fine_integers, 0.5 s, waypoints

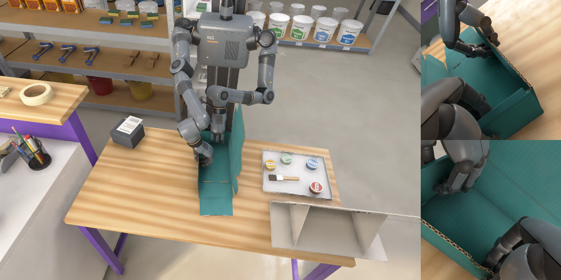R 682 -32 845, 3 -26 -96, -14 95 -26, 5, tips 17 31 124, 24 54 125, 6 52 125, -13 57 121. L 524 15 843, -17 -3 -99, -97 -14 17, 6, tips 16 -38 121, 25 -60 124, 6 -60 124, -14 -61 120. Base. Camera 1391 76 1752, -68 -6 -73, -13 99 3
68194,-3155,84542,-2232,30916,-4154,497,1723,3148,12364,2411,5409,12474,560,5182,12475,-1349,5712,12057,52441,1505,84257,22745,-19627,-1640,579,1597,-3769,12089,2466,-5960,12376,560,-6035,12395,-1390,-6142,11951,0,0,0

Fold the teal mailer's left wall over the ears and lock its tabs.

68199,-3153,84537,-2230,30915,-4170,444,1751,3152,12346,2396,5417,12477,560,5135,12457,-1352,5851,12059,52410,1562,83626,22732,-19623,-1654,0,1988,-5928,11174,2369,-4239,11656,560,-4870,11808,-1396,-6111,11946,1,0,3
